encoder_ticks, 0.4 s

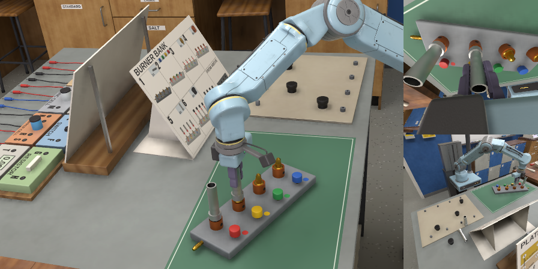R joints -16 51 35 74 -51 76 38, 572 350 112, 0 0 -100, -11 -99 0, 21. Torso joints 518. Base. Camera 261 1320 860, 31 -80 -52, -95 -30 -11
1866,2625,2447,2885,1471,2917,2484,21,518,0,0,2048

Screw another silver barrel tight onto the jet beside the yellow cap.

1850,2618,2411,2880,1503,2908,2669,12,518,0,0,2048
